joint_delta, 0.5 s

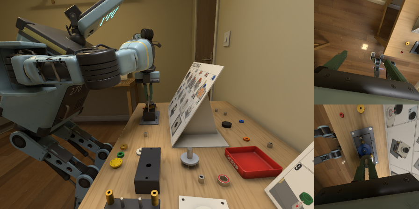R joints 122 25 -81 103 -89 99 -12, 485 -72 115, 0 0 -100, 100 0 0, 11. L joints 136 66 -74 109 105 -114 47, 448 363 248, 0 0 -100, 0 -100 0, 110. Torso joints 304. Base. Camera 570 -757 297, -6 95 -30, 100 5 -5

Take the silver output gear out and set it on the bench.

R512496510495513512501497 B500500500
